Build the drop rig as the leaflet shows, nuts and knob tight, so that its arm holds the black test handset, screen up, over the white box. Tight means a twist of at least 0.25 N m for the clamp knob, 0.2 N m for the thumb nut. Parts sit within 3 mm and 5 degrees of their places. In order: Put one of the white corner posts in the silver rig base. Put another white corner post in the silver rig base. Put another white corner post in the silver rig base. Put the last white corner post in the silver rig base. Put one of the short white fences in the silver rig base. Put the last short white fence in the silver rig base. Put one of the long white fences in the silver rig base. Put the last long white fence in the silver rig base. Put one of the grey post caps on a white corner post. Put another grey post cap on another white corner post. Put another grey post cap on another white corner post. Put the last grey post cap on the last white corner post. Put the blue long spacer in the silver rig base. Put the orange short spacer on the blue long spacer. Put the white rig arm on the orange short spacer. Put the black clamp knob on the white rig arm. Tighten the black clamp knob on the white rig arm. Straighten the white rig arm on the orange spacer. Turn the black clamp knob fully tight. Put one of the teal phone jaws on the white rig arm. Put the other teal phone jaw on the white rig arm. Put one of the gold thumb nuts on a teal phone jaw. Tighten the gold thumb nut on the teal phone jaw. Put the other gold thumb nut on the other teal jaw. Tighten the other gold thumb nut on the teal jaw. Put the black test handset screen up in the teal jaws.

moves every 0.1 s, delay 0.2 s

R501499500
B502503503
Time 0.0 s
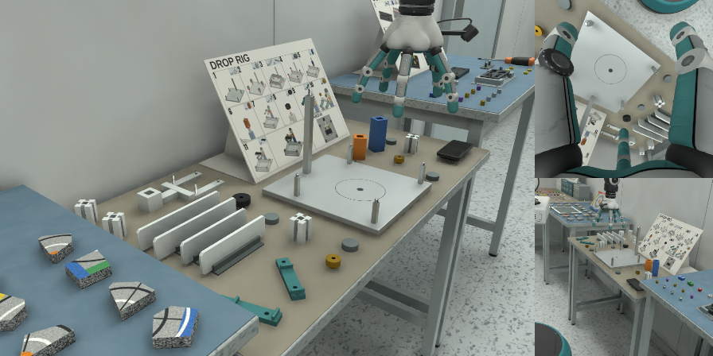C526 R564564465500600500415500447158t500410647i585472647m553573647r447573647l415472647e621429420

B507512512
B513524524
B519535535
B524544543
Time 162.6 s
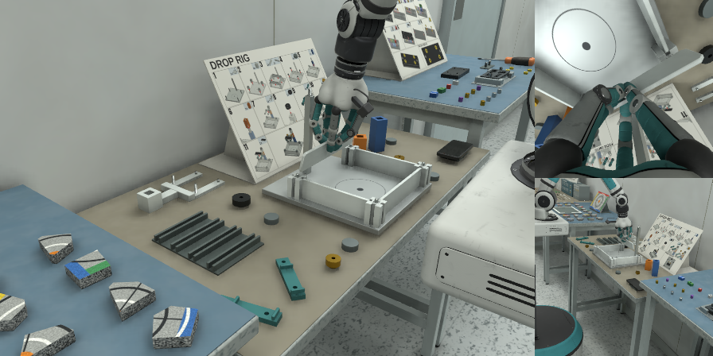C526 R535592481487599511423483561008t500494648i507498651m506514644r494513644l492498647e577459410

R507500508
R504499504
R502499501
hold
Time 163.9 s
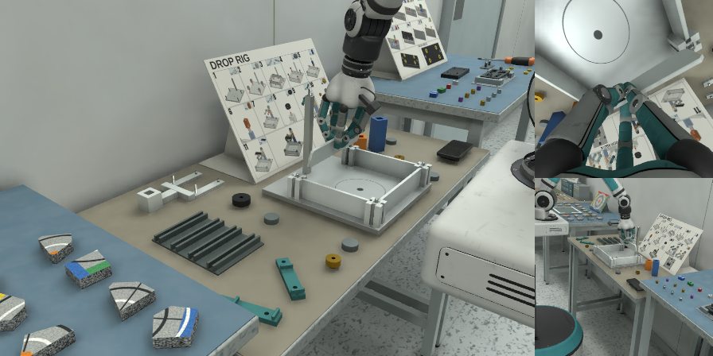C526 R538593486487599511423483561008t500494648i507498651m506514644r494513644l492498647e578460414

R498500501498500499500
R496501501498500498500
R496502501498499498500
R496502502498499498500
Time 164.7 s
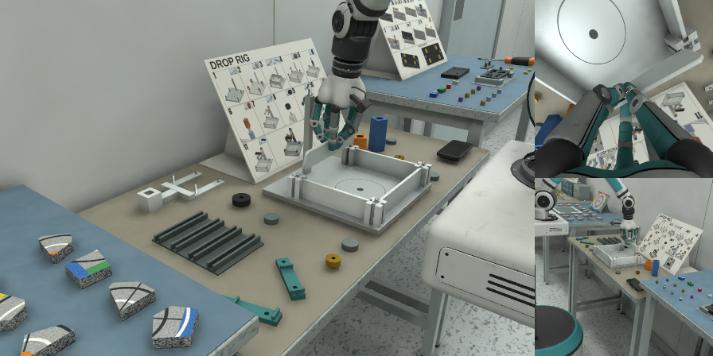C526 R535595487491599505422490561008t500494648i507498651m506514644r494513644l492498647e575462417

R498502501498500499500
R499502501
R500502500
R501501499
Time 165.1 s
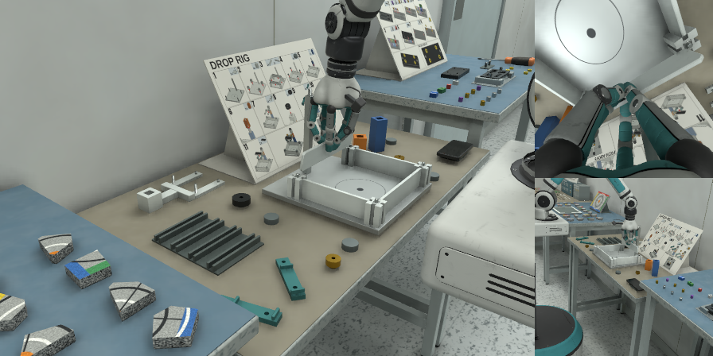C526 R534596488493600503422493562008t500494648i507498651m506514644r494513644l492498647e573464420

R501501499
hold
hold
hold
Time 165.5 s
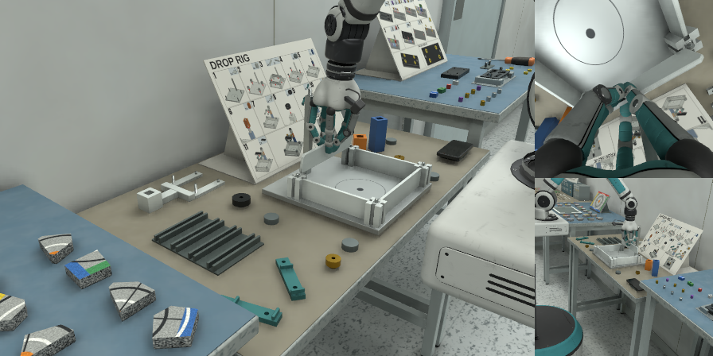C526 R534597488493600503422493562008t500494648i507498651m506514644r494513644l492498647e573465420

R501499500
hold
R500500501
R500500501
R501500500
R501500500
R501501500
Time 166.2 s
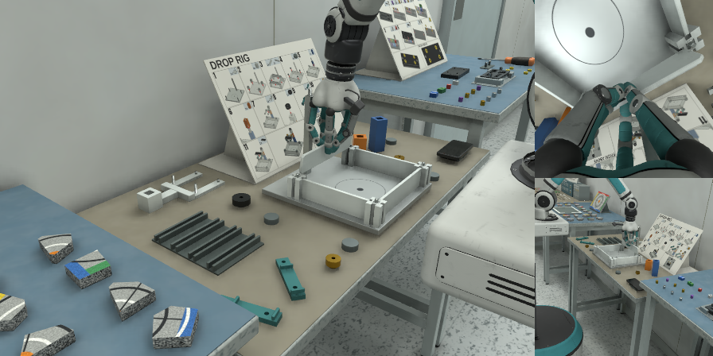C526 R534597489493600503422493562008t500494648i507498651m506514644r494513644l492498647e572465421

R501501500
R501501500
hold
R501500499
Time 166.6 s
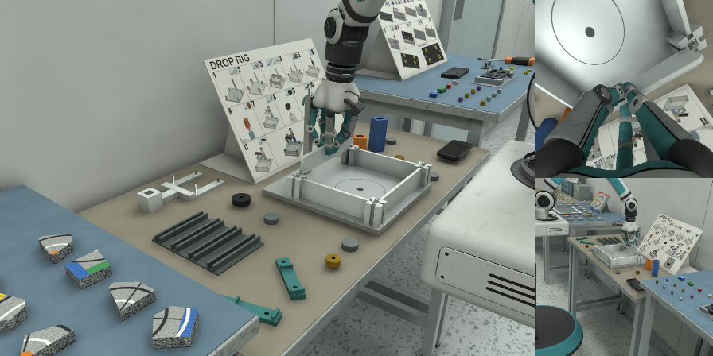C526 R534598489493600503422493562008t500494648i507498651m506514644r494513644l492498647e572465421

R501501499
hold
hold
hold
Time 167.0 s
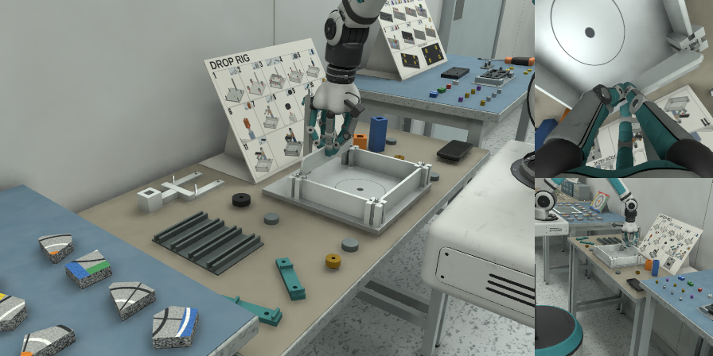C526 R534599489493600503422493562008t500494648i507498651m506514644r494514644l492498647e572465422

hold
R500499499
R500501499
R501502499
R501502500
R501502500
R500502500
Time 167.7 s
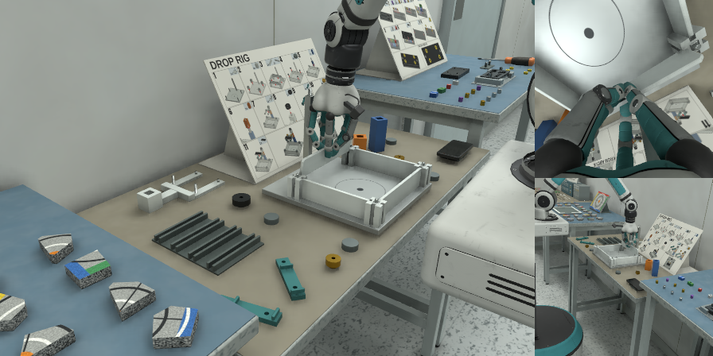C526 R534599489493600503422493562008t500494648i507498651m506514644r494514644l492498647e572466422

R499502500
R499503500
R500503500501500500500
R500503500
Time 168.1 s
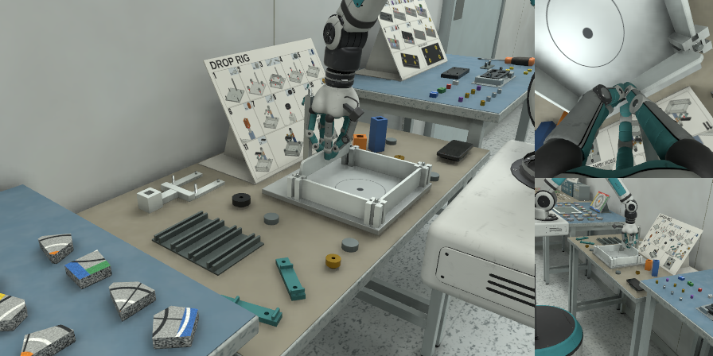C526 R534601489493600503422493562008t500494648i507498651m506514644r494514644l492498647e571466423

R500504500
R500505500
Rr515474478
R500502500
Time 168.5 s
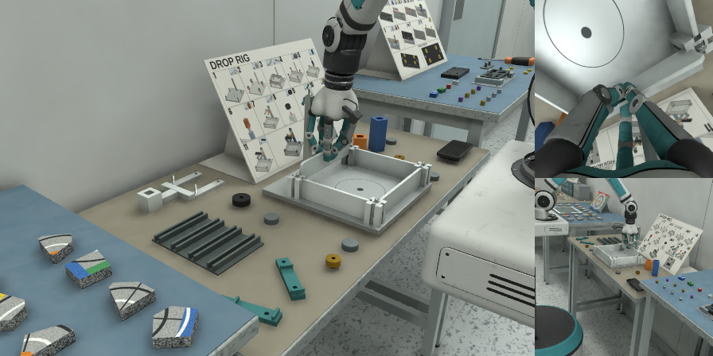C526 R533602489493600503421493562008t500494648i507498651m506514644r494514644l492498647e571467423

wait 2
R500501500t500524483i464511473m488478483r512478483l528508477
Rt500520486i468510478m491481487r510481487l524507481
R500502500t500518489i471509482m493484490r508484490l521506485
R501503500t500517490i474508484m494486492r506486492l519505487
R501504500501500501500t500515491i476507485m495487492r506487492l517505488
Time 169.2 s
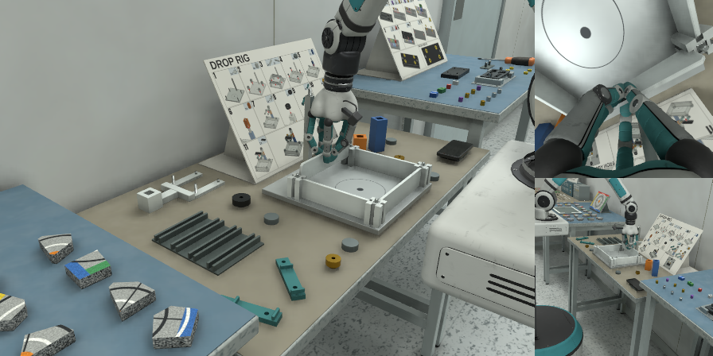C526 R533603489494600503421493562008t500493648i507498651m506514644r494514644l492498647e570468424

R501504500t500515491i477507487m495487493r505487493l516504489
R500503500i479506488m496488494r505488493l515504490
R500503500t500514492
R500503499i480506489m497489494r504489494l514504491
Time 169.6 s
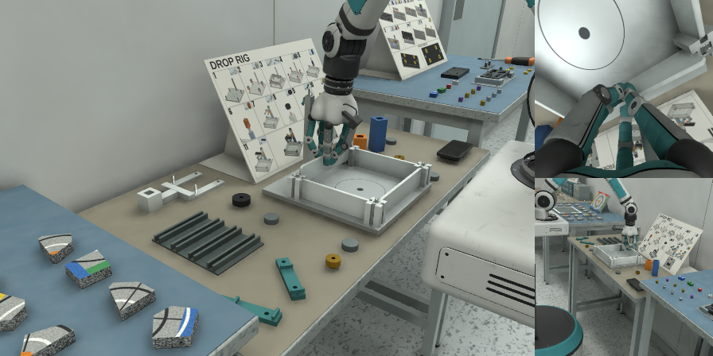C526 R533604489493600503421493561010t500493648i507499650m506515645r493515645l491498647e570468425

R500503499t500513492i480505489
R500503499i481505489m497489494
R500504500l514503491
R500504500501500501500t500513493i481505490m497489495r504489494
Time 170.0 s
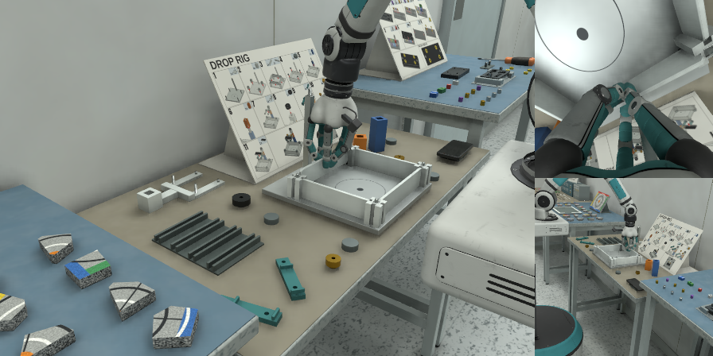C526 R533606489493600504421492561011t500493648i507499650m506515645r493515645l491498647e570469426

R501503500
R501501499
R501501499l513503492
hold
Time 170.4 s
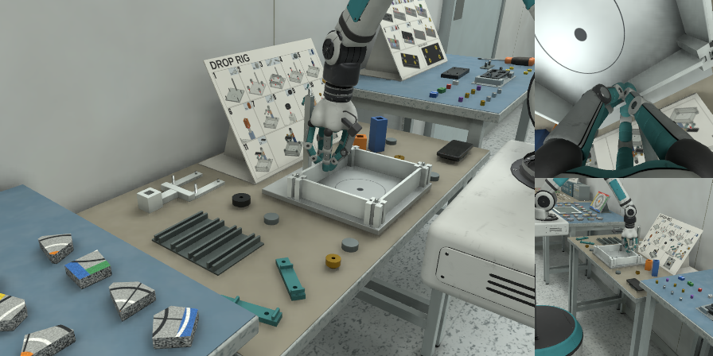C526 R533608489493600504421491561011t500492648i507499651m506515645r493515645l491498647e569469426

Ri481505490
hold
R500500500
hold
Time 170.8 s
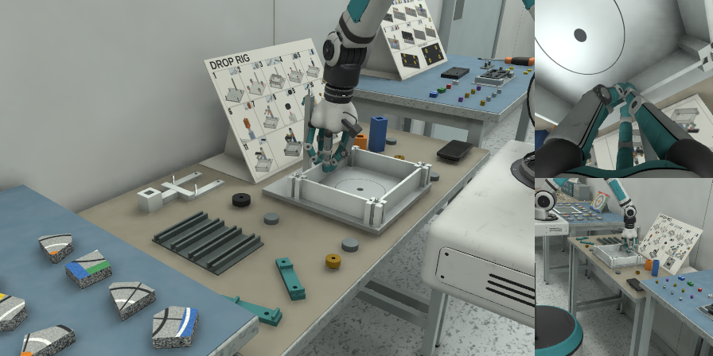C526 R533608489492600504421491561011t500492648i507499651m506516645r493515645l491498647e569470427

hold
Rt500512493i482505490m497490495r504490495
Rt500504496i492502495m500495497r500495497l505500495
Rt500488499i510496498m507504500r493504500l489496499
Rt500478499i522492497m512511501r488511501l478492500
Ri523493498m513512502r487511502
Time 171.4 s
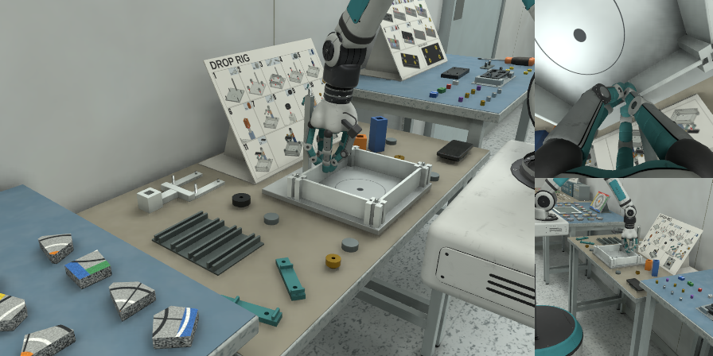C526 R533608489492600504421491561013t500491648i507498651m506516645r493516645l490497647e569470427

R501499499t500485499i523493498m509509501l485495501
Ri511496498m504504500r496504500
Rm501500500r499501500
Ri500500499
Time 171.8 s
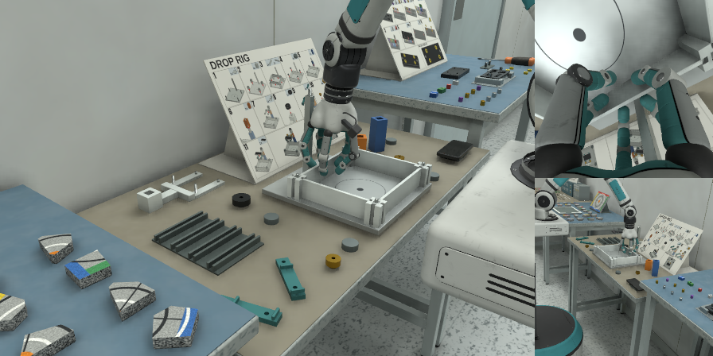C526 R533608489492600504421491561048t500469647i530491648m519527646r480526647l470490647e569470427

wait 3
R501497499r501500500l501500500
R502493499t500503499i495501498m497496498r504496498l506502498
R503486498t500501500i499500500m499499500r501499500l502500500
R504480496i498501499m499498499r501498499l502501499
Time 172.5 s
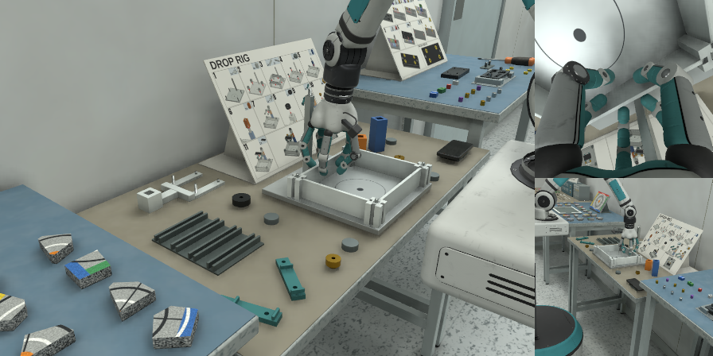C526 R533608489492600504422491561050t500468646i531490646m519526646r480527647l469490647e570469426

R507475493500499500500t500503499i495502498m497496498r503495498l505502498
R509474489499497500500t500499500i501500500m500500501r500499500l501500500
R503479481499494499500t500503499i497501499m498497499r502497499l504501499
R494486474500490498500t500505499i494502498m496494498r504495498l507502498
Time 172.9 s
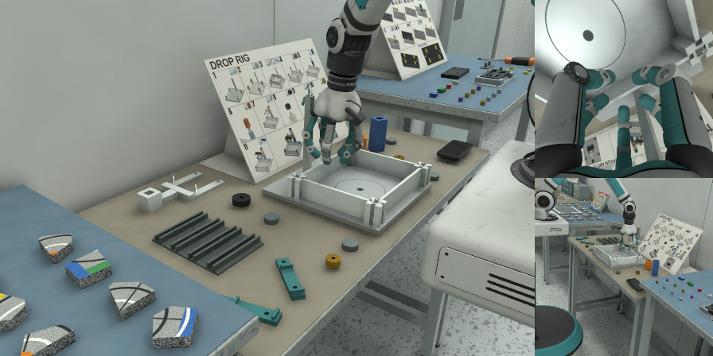C526 R535600488492600505421491561044t500469646i528491645m518524645r482524645l472491646e573465421

R487492471500485497500t500507498i492503498m495493497r505493497l508503497
R483495471499483497500t500498501i503499501m502502501r498503501l496499501
R482497472499483497500t500495502i507498503m504506503r496506503l492497503
R483498471499482497500
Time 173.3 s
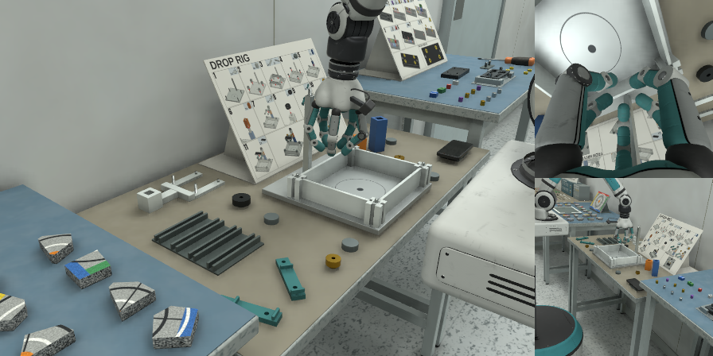C526 R533594478494600503413493548032t500474645i523493643m514519644r486519644l479493644e574460413

R481498472499482498500
R480500473499483498500
R477503476499483498500l499500500
R474505480499482499500
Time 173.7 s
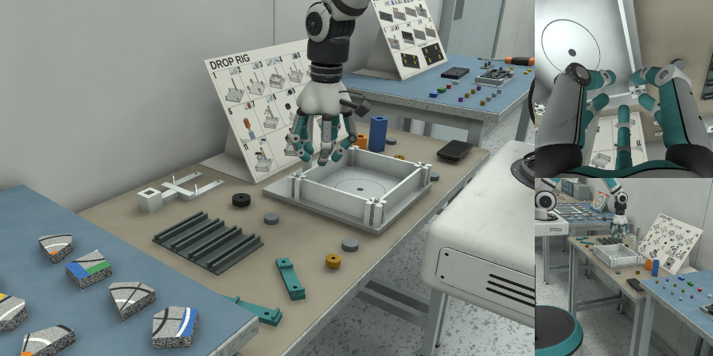C526 R525593465498600501403498524044t500470646i529491646m518524646r482524646l471490646e571459408

R472506483499482500500
R471507484500482500500
R472509484500483501500
R475510485500485501500
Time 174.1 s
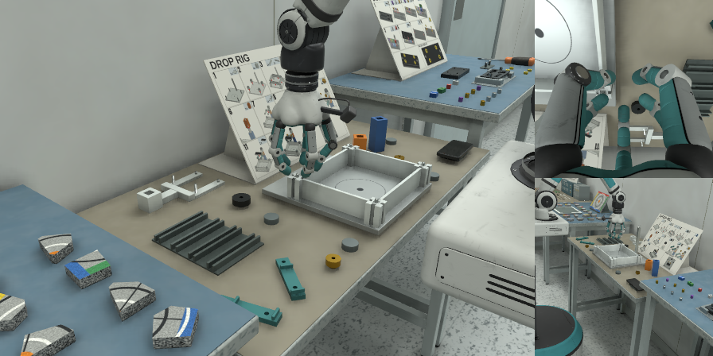C526 R514595456500600500400500497045t500469647i529491646m518524647r482524646l471490646e565460406

R483512490500489501500
R490514494500494501500
R496515498500497500500
R499515500
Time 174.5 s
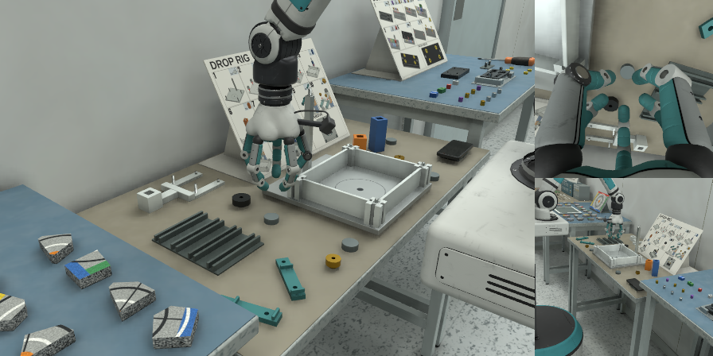C526 R503600450500600500403500475045t500469647i529491646m518524647r482525646l471490646e558464406

R500515501
R501514500
R502510499
R502506499
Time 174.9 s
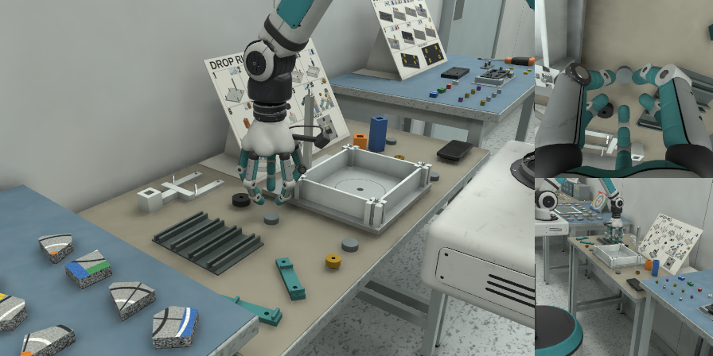C526 R501607450501600500404501473045t500469647i529491646m518524647r482525646l471490646e554467409

hold
hold
hold
hold
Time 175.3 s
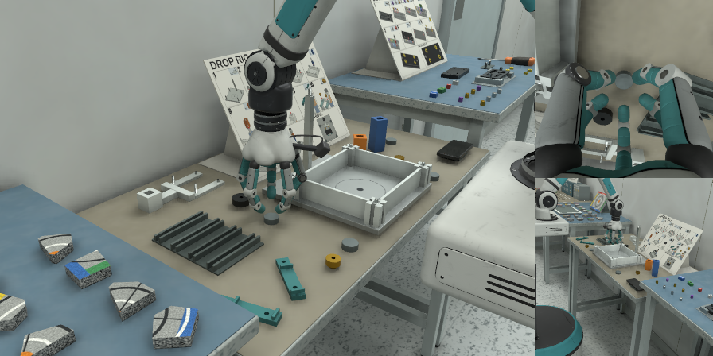C526 R501610449500600500404501473045t500469647i529491646m518524647r482525646l471490646e552468410

hold
R501499501
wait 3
R502502500
R503505501
R502508501
R501511500
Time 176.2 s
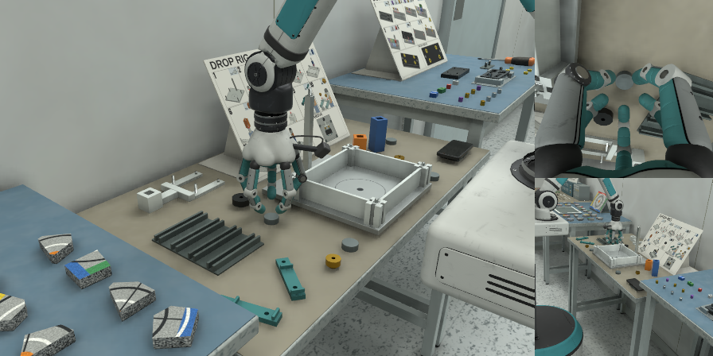C526 R502611450501600500404501473045t500469647i529491646m518524647r482525646l471490646e552469411

R501513500
R501512500
R501509500
R501506499
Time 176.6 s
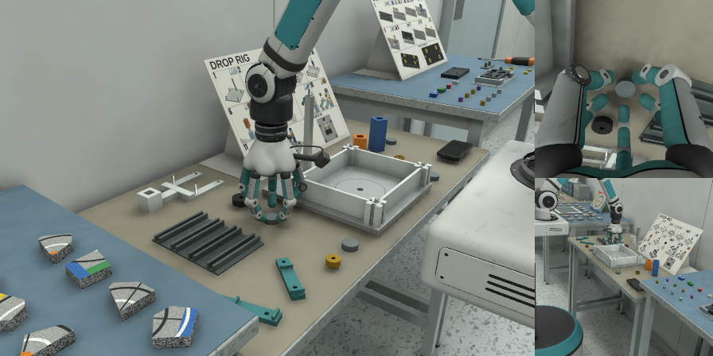C526 R502616450501600500404501473045t500469647i529491646m518524647r482525646l471490646e550471412

R501503499
R501501499
Rm501501500
hold
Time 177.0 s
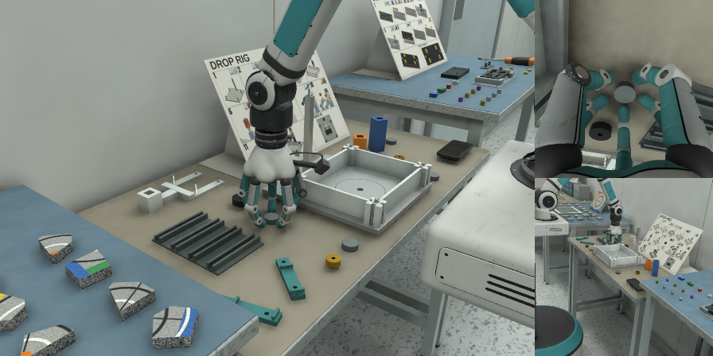C526 R502619450500600500404500473045t500469647i529491646m517524646r482524646l471490646e548473414

hold
Rt500503500i497501500m498498500r502498500l503501500
Rt500505500i496501500m498497500r503497500l504501500
Ri496501500r503496500l504501500
Rt500505500i496501500m498497500r503496500l505502500
Rt500505500i496501500m498497500r502496500l504502500
Rt500505500i496501500m498497500r502496500l505502500
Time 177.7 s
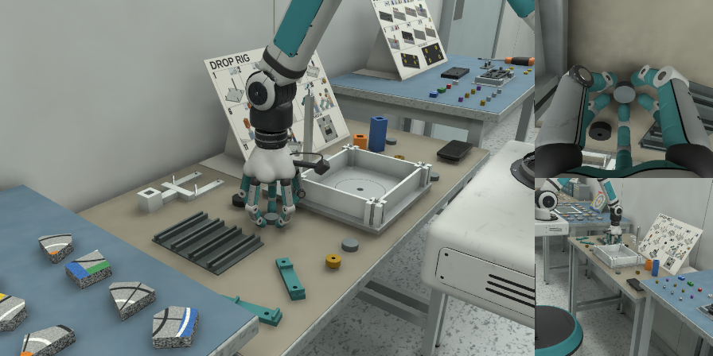C526 R502619449500600500404500473037t500474647i526492646m516522646r485521646l474491646e548473414

Rt500505500i496501500m497497500r503496500l505501500
Rt500505500i496501500m497497500r503496500l505501500
Rt500501500i496501500m497496500r501498500l505501500
Rt500499500i500501500m501500500r500501500l505502500
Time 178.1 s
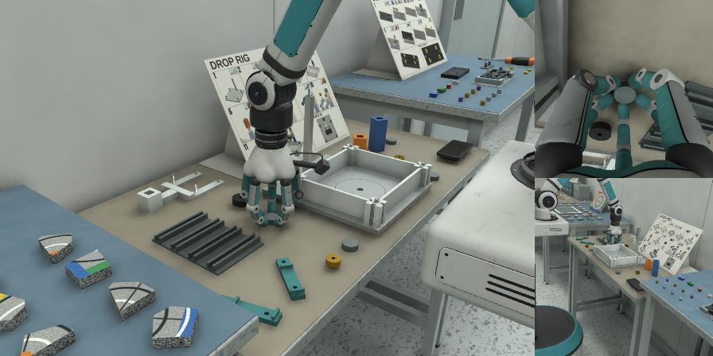C526 R502619449500600501404501473029t500479647i522493646m514519646r487518646l479493647e548473414

R501500499t500504498i496502498m497496498r503496498l504502498
R501499499t500511495i488504494m493490494r508489493l511504493
Rt500516492i480506489m487483489r513483489l519506488
Rt500515491i479507487m486482487r513482487l520506487
Rt500515492l519506488
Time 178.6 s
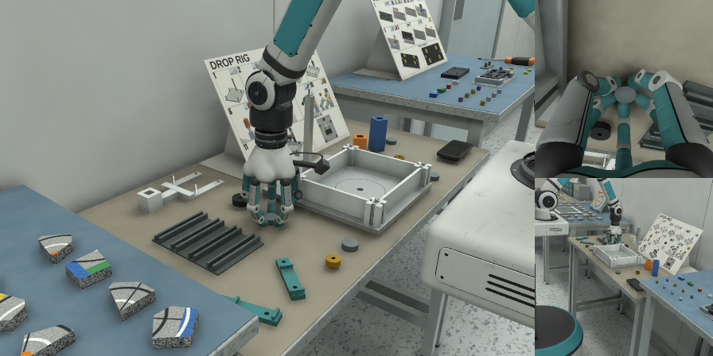C526 R502619449500600501404501473026t500481647i521494647m514519647r488517647l482494647e548473413

Rt500514492i480506488
Rr514483488
hold
hold
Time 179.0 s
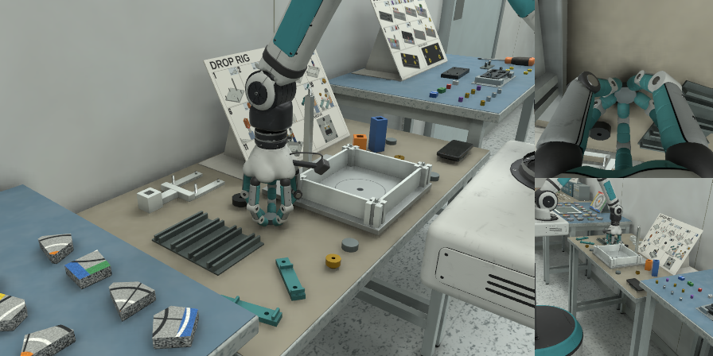C526 R502618449500600500404501473024t500482646i519494646m513518646r488516646l483494646e548472413

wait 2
R501498500
R501496500
R501494500
R502492500
R502488500
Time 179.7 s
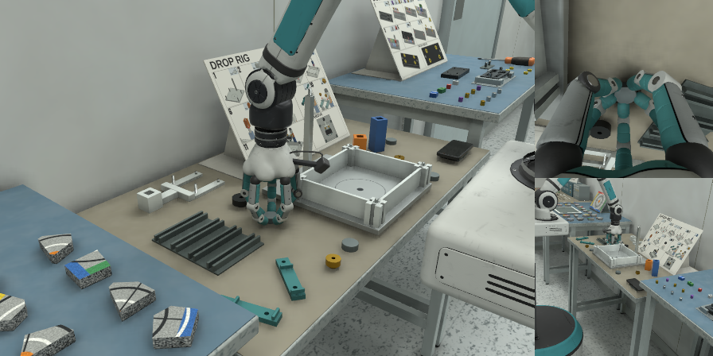C526 R502618449500600501404501473024t500482646i519494646m513518646r488516646l483494646e549472413

R501483501
R500476501i481507489r515483487l518506489
R500470500
R502469500
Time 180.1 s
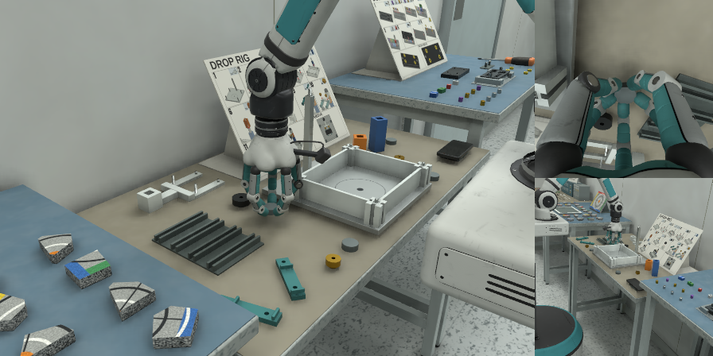C526 R502612449500600501404501473024t500482646i519494646m513518646r488516646l483494646e551470411

R504470502
R507477507499500500500
R510485512
R513493517
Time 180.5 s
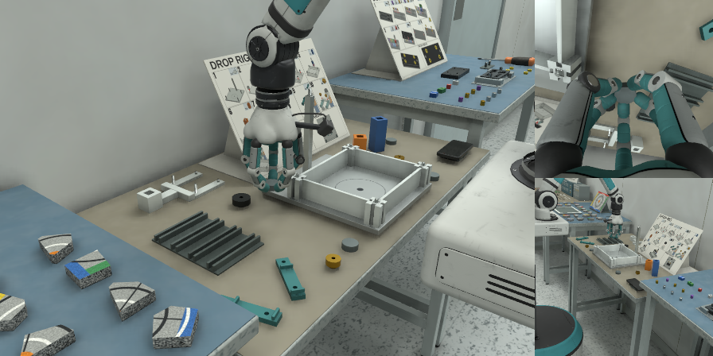C526 R502599450500600501404500473024t500482646i520494646m513518646r488516646l483494646e558464406

R515498520
R516501522
R517502523
R516502523
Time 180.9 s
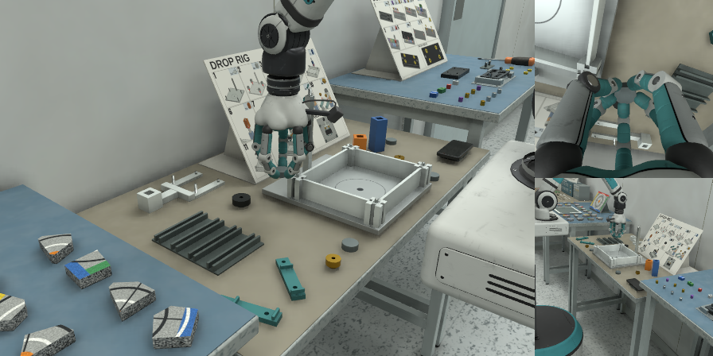C526 R508597458500600500404500473024t500482646i520494646m513518646r488516646l483494646e561463408

R515502521
R513502517l517507490
R510502513
R506503507
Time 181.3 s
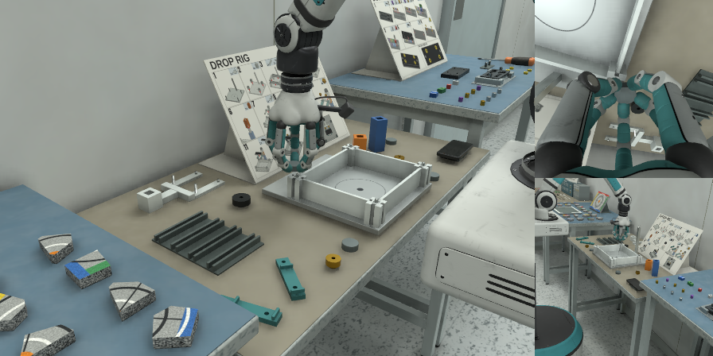C526 R514598467500600499404500473024t500482646i520494646m513518646r488516646l483494646e563464413

R502503503
R500502500
R500501499
R501501499
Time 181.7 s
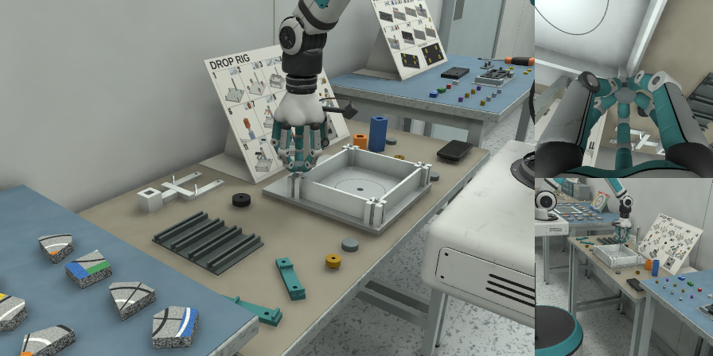C526 R516599470500600500404500473024t500482646i519494646m513518646r488516646l483495646e563465415

hold
Rm485483487r516483487l517506490
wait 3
R501500500501500501500
R500501500
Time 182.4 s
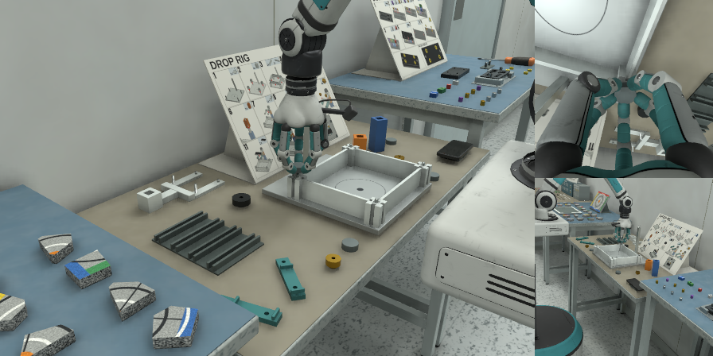C526 R516600470500600500404500473024t500482646i519494646m513518646r488517646l483495646e563465415

R500501500500500501500
hold
R501500500500500501500
R501501499
